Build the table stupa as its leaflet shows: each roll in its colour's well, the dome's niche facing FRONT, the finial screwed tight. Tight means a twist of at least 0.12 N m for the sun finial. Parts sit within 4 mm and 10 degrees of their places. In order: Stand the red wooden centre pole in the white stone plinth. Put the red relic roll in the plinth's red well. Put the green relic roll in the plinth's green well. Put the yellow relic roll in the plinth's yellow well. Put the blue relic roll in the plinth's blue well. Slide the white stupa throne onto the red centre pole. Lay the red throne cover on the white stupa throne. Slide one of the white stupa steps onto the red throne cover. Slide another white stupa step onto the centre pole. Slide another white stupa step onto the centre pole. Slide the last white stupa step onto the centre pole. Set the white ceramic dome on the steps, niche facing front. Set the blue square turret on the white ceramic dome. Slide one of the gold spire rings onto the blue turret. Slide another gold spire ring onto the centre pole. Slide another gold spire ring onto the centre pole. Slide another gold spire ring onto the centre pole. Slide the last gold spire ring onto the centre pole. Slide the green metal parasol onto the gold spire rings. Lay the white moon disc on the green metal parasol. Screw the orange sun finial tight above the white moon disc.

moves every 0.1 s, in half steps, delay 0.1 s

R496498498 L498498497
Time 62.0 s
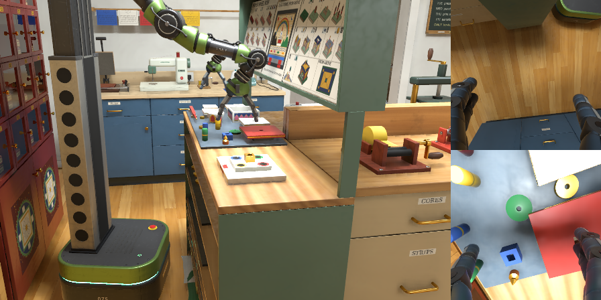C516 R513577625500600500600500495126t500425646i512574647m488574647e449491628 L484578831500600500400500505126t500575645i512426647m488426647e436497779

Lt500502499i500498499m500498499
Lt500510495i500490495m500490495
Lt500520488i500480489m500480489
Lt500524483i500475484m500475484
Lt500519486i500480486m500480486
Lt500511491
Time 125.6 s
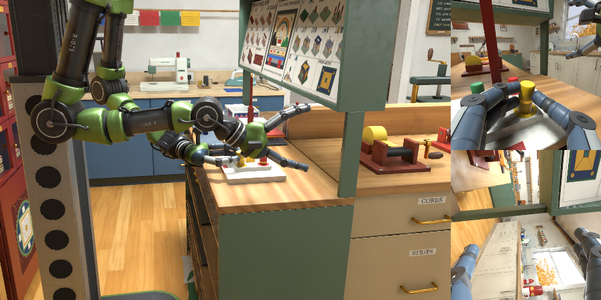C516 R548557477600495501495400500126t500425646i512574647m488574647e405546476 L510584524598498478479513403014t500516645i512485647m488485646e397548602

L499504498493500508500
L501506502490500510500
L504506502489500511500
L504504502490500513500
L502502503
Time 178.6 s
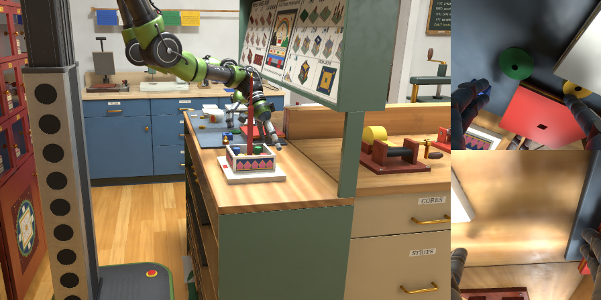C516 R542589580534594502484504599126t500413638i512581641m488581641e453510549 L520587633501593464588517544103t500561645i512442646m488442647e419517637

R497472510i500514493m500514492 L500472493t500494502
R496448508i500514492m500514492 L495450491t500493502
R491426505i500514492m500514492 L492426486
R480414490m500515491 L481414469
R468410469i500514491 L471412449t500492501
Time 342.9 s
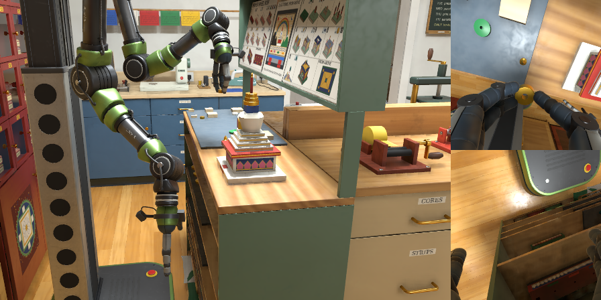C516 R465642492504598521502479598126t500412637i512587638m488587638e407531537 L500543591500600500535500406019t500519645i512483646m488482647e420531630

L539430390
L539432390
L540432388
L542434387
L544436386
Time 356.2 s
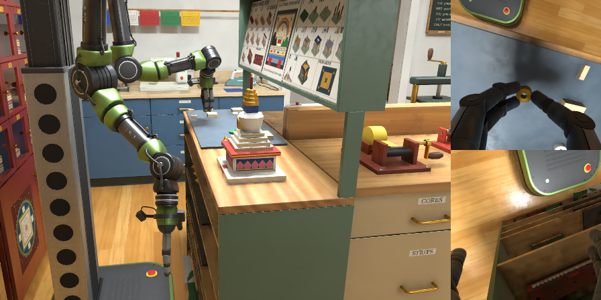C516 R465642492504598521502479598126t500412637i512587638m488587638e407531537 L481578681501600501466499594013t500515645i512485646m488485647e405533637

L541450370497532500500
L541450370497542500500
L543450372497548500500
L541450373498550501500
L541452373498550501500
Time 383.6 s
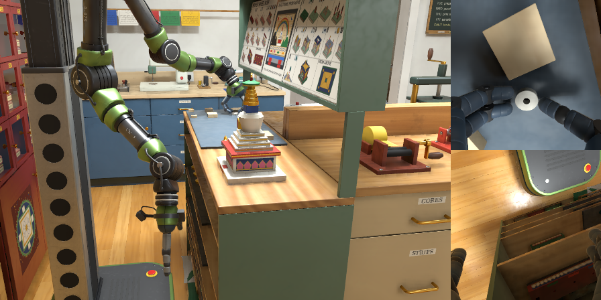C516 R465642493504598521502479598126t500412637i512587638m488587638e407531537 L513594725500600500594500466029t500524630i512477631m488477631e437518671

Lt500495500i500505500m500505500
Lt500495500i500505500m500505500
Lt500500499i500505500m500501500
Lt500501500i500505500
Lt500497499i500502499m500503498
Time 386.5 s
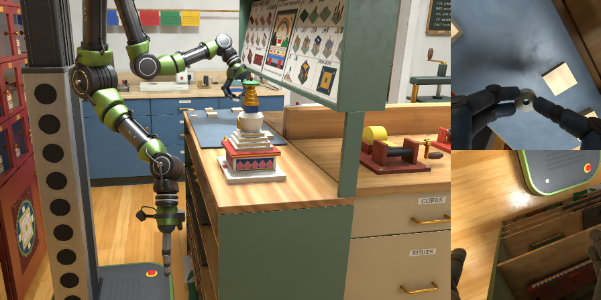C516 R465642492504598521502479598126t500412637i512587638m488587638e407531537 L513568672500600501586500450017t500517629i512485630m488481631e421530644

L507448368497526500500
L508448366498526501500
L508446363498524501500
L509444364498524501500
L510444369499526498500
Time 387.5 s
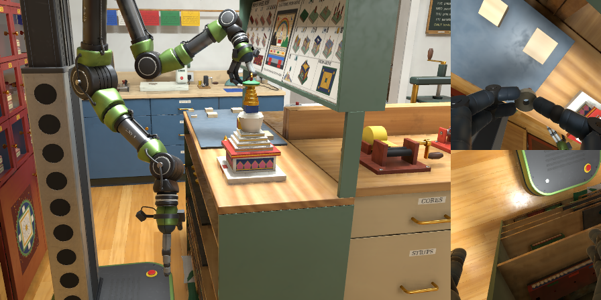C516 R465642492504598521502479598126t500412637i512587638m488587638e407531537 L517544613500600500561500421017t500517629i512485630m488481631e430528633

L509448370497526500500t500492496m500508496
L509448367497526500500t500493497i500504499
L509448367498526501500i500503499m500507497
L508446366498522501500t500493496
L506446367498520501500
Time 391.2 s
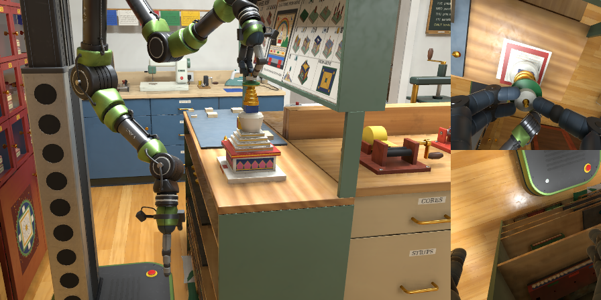C516 R465642492504598521502479598126t500412637i512587638m488587638e407531537 L521528533504600498535496407017t500517629i512485631m488481631e450510598

hold
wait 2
Lt500496499i500501501m500505499
Lt500509511i500489511m500493510
Lt500532519i500466518m500470517
Lt500551516i500453515m500455515
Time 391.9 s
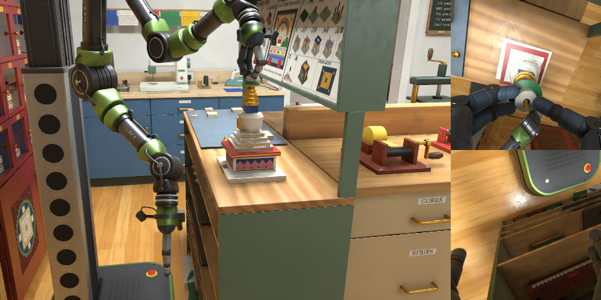C516 R465642492504598521502479598126t500412637i512587638m488587638e407531537 L521528533504600497535496407022t500519633i512480637m488478636e450511598

Lt500548508i500456506m500457507
hold
Lt500512498
Lt500506498i500492498m500492498
hold
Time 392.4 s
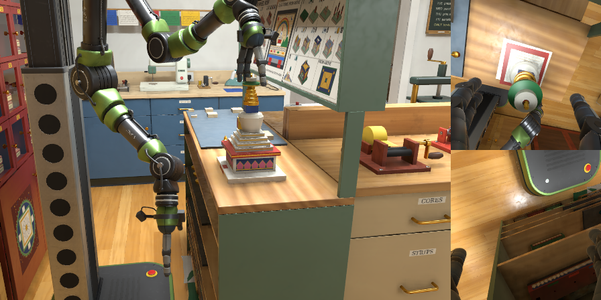C516 R465642492504598521502479598126t500412637i512587638m488587638e407531537 L521529533504600497535496407124t500572647i512431648m488431648e450511599

R498494501 L497494502
R498482501e502484499 L498482501e500484500
R498466501e502466499 L498464501e500466500
R498446501e500450500 L498446501e502450499
R498434501e497446502 L496434501e503444498
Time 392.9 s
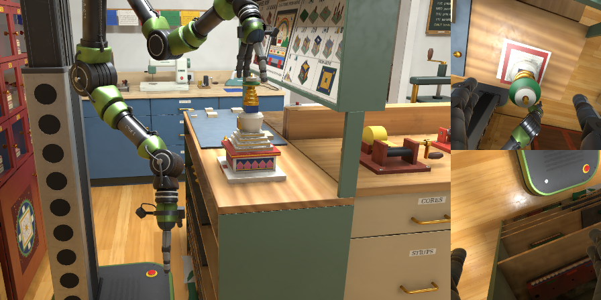C516 R465639492504598521502479598126t500412637i512587638m488587638e406529537 L521525533504600497535496407126t500575645i512426647m488426647e450508598

R498434501e497446502 L496434501e503444498
R498440501e498446501 L497438502e502446499
R498446501e502448499 L497444502e500446500
R498448501e503448498 L497448502e500448500
R498456501e506448495 L497456502e497450502
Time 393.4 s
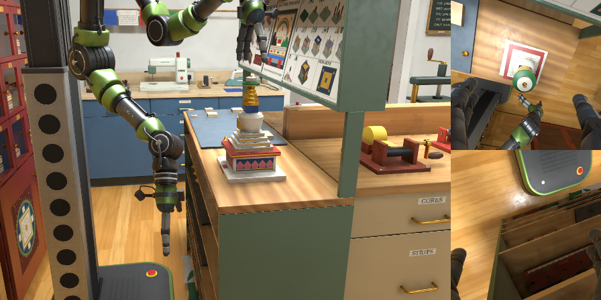C516 R465626492504598521502479598126t500412637i512587638m488587638e406518537 L520512533504600497535496407126t500575645i512426647m488426647e451497598

R498472501e508460494 L497472502e497462502
hold
hold
hold
hold
L493502523
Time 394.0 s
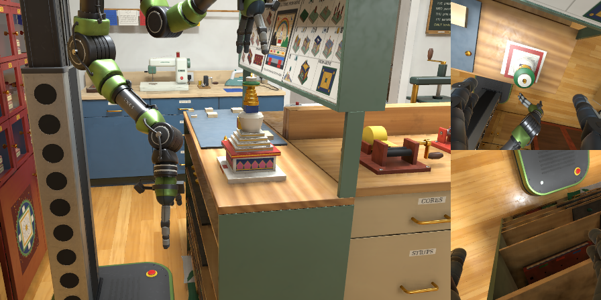C516 R466622492504598521502479598126t500412637i512587638m488587638e407511537 L520508533504600497535496407126t500575645i512426647m488426647e450490599

L487512548t500497500i500503500m500503500
L479530584t500495502i500504501m500504501
L474546608500496500500t500497500i500503500m500503500
L472566615501494502500t500490500i500510500m500509500
L473580609501492502500t500490499i500511499m500511499
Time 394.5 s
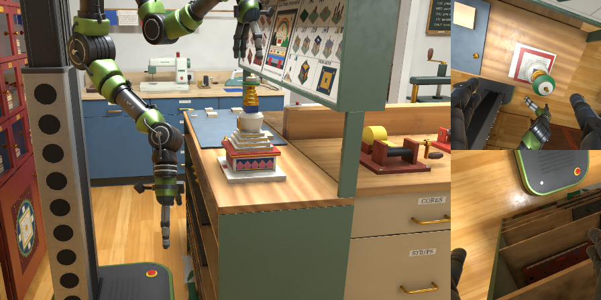C516 R465622492504598521502479598126t500412637i512587638m488587638e407511537 L518514547504600497536496407124t500571646i512430647m488430647e446496606

L473596596501492502500t500490499i500511499m500511499
L474606588501492502500t500490499i500511499m500511499
L475616582501492502500t500489500i500512500m500512500
L475622579501492502500t500488500i500513500m500513500
L474624578501492502500t500487500i500513500m500513500
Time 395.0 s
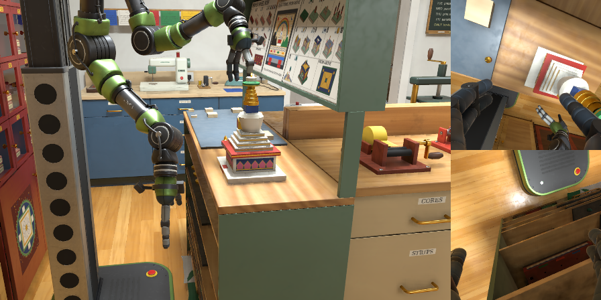C516 R465622492504598521502479598126t500412637i512587638m488587638e407511537 L513535567503600498542497409088t500554645i512449646m488448646e432506619

L473620576501492502500t500488500i500513500m500513500
L472620575501492502500t500488500i500512500m500512500
L472620575501492502500t500488500i500512500m500512500
L472622575501492502500t500488500i500512500m500512500
L472618572501492502500t500495500i500502500m500503500
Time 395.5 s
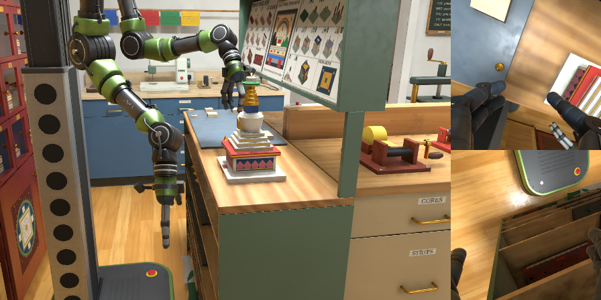C516 R465622492504598521502479598126t500412637i512587638m488587638e407511537 L508561582501600499547498412052t500536646i512466646m488466646e420510628

L471610568t500495499i500504500m500504500
L473596561t500497500i500503500m500503500
L478576550502498499500i500503500m500503500
L482554536t500491498i500506499m500507499
L490532523t500499500i500501500m500501500
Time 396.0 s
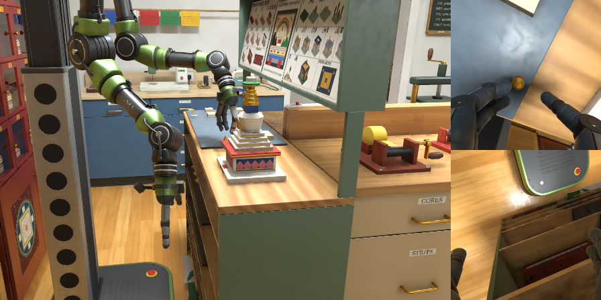C516 R465622492504598521502479598126t500412637i512587638m488587638e407511537 L504582595500600499550499413040t500529645i512472646m488472646e413512632

Lt500493498i500506499m500505499
Lt500502501i500499501m500499501
Li500500501m500500501
hold
R497498500 L497498500
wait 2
L499498498
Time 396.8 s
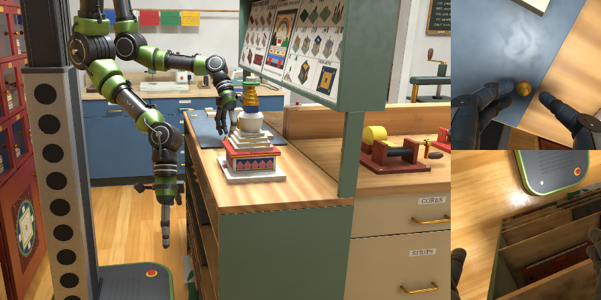C516 R465622492504598521502479598126t500412637i512587638m488587638e407511537 L503585597501600500550500413035t500527645i512474647m488475647e412512633

hold
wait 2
L494514499500498500500
L492530499500498503500
L492536499
L494532499t500496501i500505500m500505500
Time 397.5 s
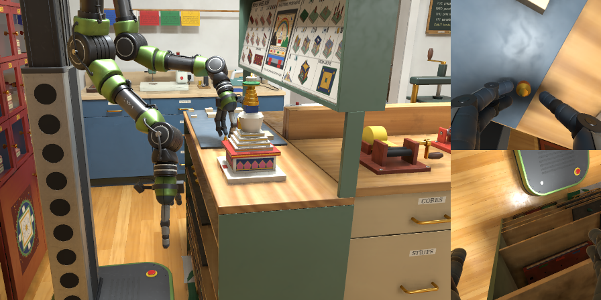C516 R465621492504598521502479598126t500412637i512587638m488587638e407511537 L502587597500600500550500414035t500527645i512475647m488475647e412512633

L497522500t500496501i500506500m500506500
L497514500t500495500i500506500m500506500
Lt500494500i500506500m500506500
Lt500494500i500506500m500506500
Lt500494500i500506500m500506500
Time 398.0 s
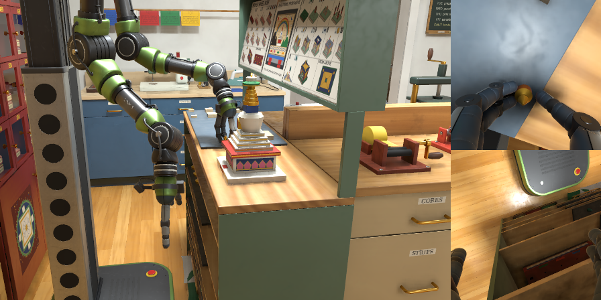C516 R465622492504598521502479598126t500412637i512587638m488587638e407511537 L502592597499600500551500414024t500522646i512481647m488481647e413511632

Lt500494500i500506500m500506500
Lt500497499i500502499m500502499
Lt500494497i500504498m500504498
Lt500491496i500507497m500507497
Lt500490496m500508497
Li500508497
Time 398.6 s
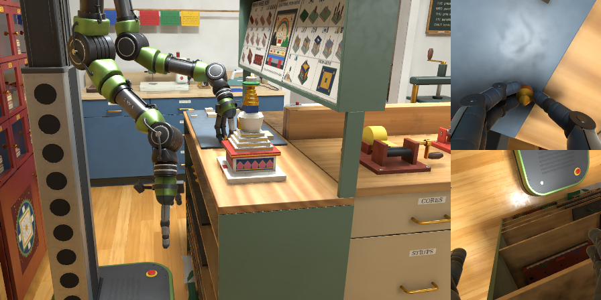C516 R465622492504598521502479598126t500412637i512587638m488587638e407511537 L502592597499600500551500414016t500517645i512484647m488484647e413511632

hold
L497488500
L495468496
L501442484
L512418466
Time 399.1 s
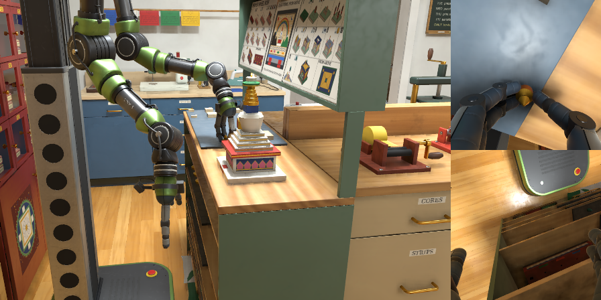C516 R465621492504598521502479598126t500412637i512587638m488587638e407511537 L502590597499600500551500414015t500517645i512485647m488484647e413512632

L521402446
L526394432
L527390426
L524390426
L524386429
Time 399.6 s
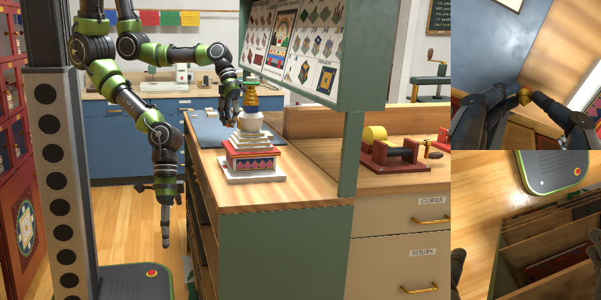C516 R465621492504598521502479598126t500412637i512587638m488587638e407511537 L506571586500600500551500414015t500517645i512485647m488484647e416511630

L521386429
L521384429499500498500
L521386429
L522386430
L521388429
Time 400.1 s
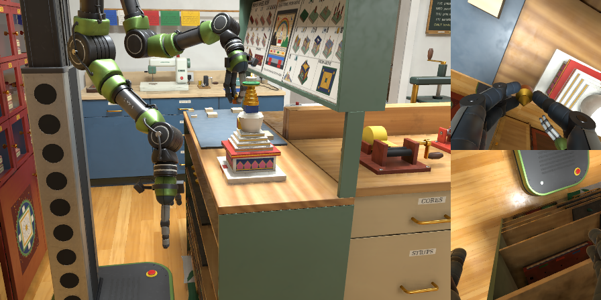C516 R465621492504598521502479598126t500412637i512587638m488587638e407511537 L511547570500600500551500414015t500517645i512485647m488484647e426508623

L520390424
L519394417
L521404409
L524414401
L523432399
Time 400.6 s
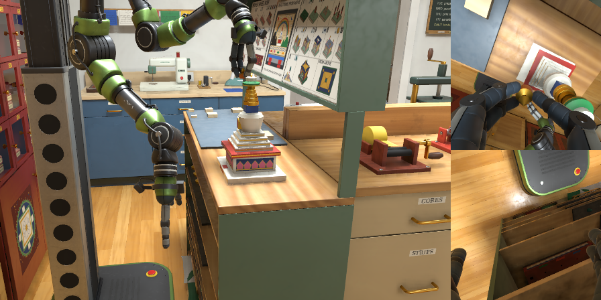C516 R465622492504598521502479598126t500412637i512587638m488587638e407511537 L516525554500600500551499414015t500517645i512485647m488484647e439501612

L520452401
L514478416
L509502443
L504514469
hold
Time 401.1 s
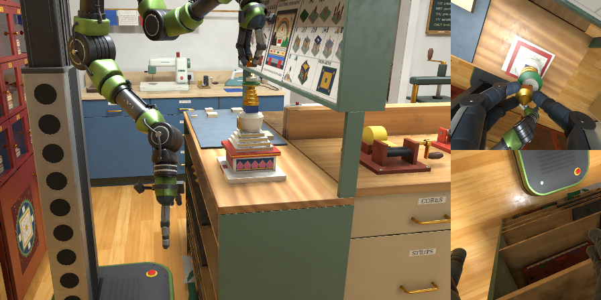C516 R465622492504598521502479598126t500412637i512587638m488587638e407511537 L520517534500600500551500414015t500517645i512485647m488484647e447492599

hold
hold
L497500502
hold
hold
hold
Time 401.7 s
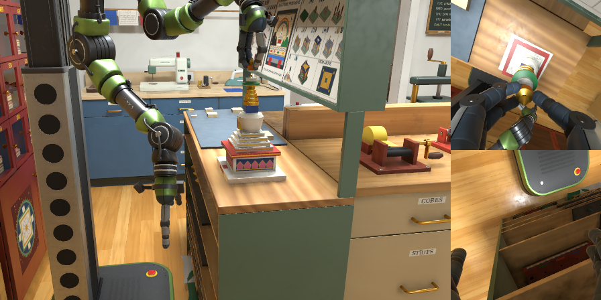C516 R465622492504598521502479598126t500412637i512587638m488587638e407511537 L520518533500600499551499414015t500517645i512485647m488484647e447492599

hold
L496498505
hold
hold
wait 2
L497500500504502502500
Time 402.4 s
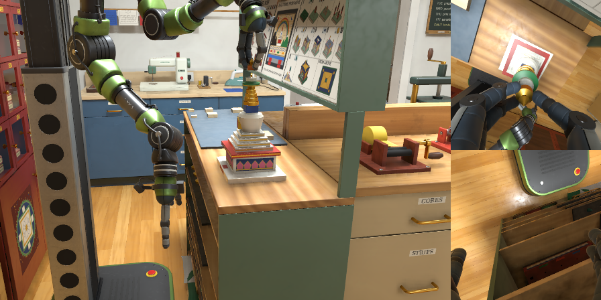C516 R465622492504598521502479598126t500412637i512587638m488587638e407511537 L520518533500600499551499414015t500517645i512485647m488484647e447492599

L499502498509502505500
L498504497510500507500
L499504498
L497506500
L497506502
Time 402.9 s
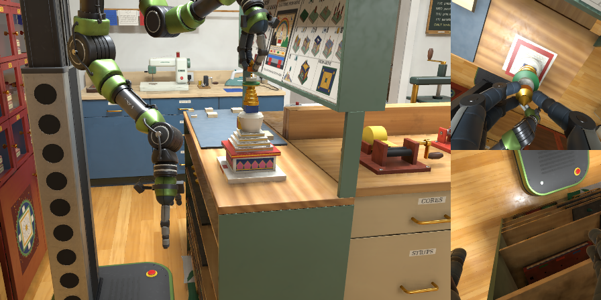C516 R465622492504598521502479598126t500412637i512587638m488587638e407511537 L520519532497600505550506414015t500517645i512485647m488484647e449490597

L497506502
L497504502
L497504502
L498504501
L498506501t500492498m500509497
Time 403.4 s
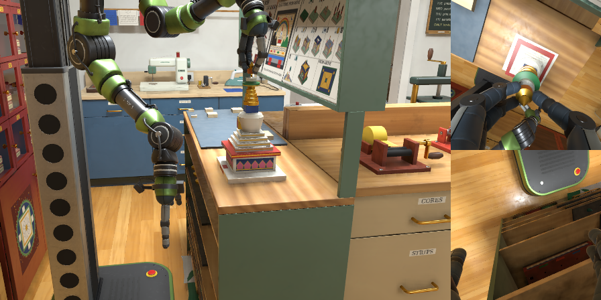C516 R465622492504598521502479598126t500412637i512587638m488587638e407511537 L520521533497600505550506414015t500517645i512485647m488484647e449490597

hold
L498504504
L497502502
L497502502
hold
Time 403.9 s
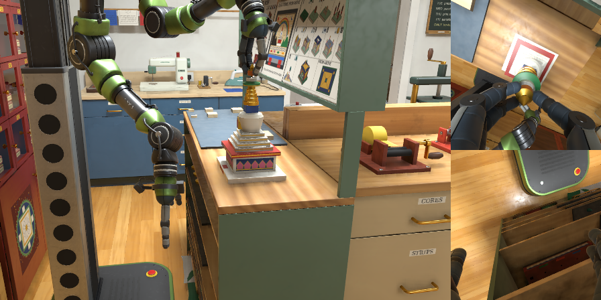C516 R465622492504598521502479598126t500412637i512587638m488587638e407511537 L520522532497600504550505414015t500517646i512485647m488485647e449490597

hold
L497502502500548500500t500488496i500510497m500511496
L496502501500596500500t500488495i500510496
L496500501500632500500i500511496
L494500499500642500500t500488495
L496500501500644500500
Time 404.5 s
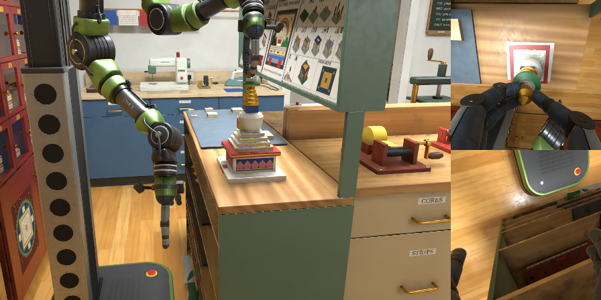C516 R465622492504598521502479598126t500412637i512587638m488587638e407511537 L520522533500600506501506400014t500516645i512485647m488485647e452488597

L496500501498640501500t500491497i500508497m500509497
L497502502494618505500t500497499i500503499m500503499
L495506504489582509500t500501500i500499500m500499500
L497506502489504506500t500502500i500498500m500498500
L498506504492430503500t500503500i500497500m500497500
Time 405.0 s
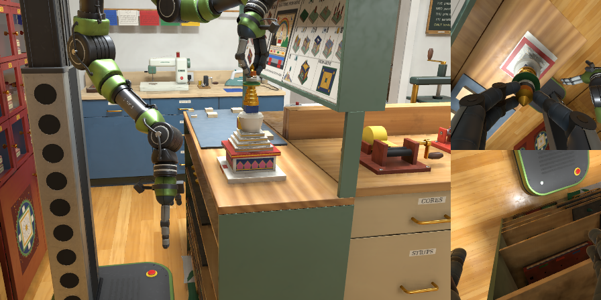C516 R465622492504598521502479598126t500412637i512587638m488587638e407511537 L520522533503600503429504429016t500517645i512484647m488484647e461478593

L498502501497376502500t500504500i500496500m500496500
L497498502497354500500t500504500
L496496501497348500500t500503500
L496498501496352498500t500496500i500505500m500505500
L499496498496378498500
